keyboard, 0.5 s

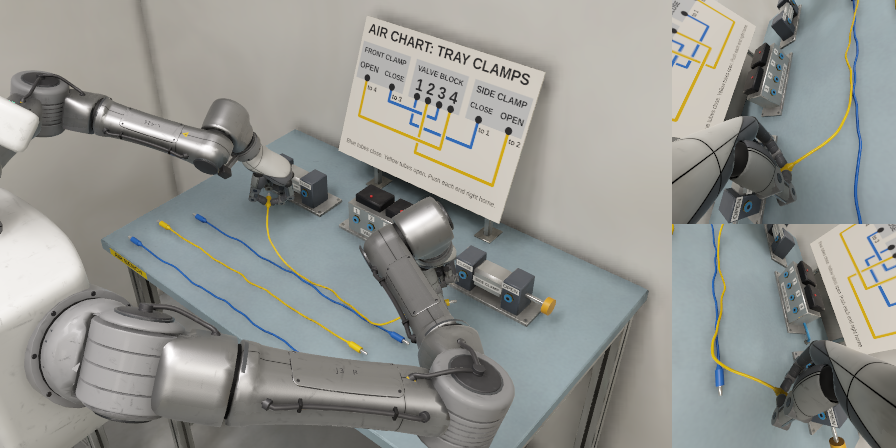R 155 954 996, 26 94 -23, 5 23 97, 0, tips 18 42 122, 20 63 123, 7 49 67, -11 46 60. L -179 954 1321, -24 94 25, -97 -22 -9, 0, tips 18 -42 122, 19 -63 123, 7 -49 67, -11 -47 60. Base. Camera 1021, -2 61 79, 100 3 0

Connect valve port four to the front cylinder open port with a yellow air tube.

R> a46 w57 i2 q20 j4 L> a23 r1 w25 k4 e19 l2
